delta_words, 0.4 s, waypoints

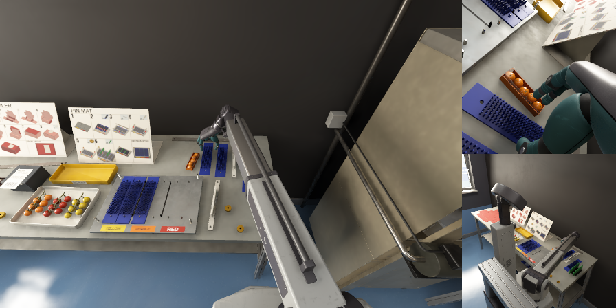R -116 722 748, 0 100 -1, -100 0 1, 58, tips 15 11 122, 24 84 123, 6 84 123, -9 31 78, -19 32 70. Base. Head 1 46. Camera 832, 0 72 70, 100 0 0

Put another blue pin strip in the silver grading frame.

R left 21 down 65 near 8 open 1t500501500i500500500m500500500r500500499l500500500 B500500500 E500500
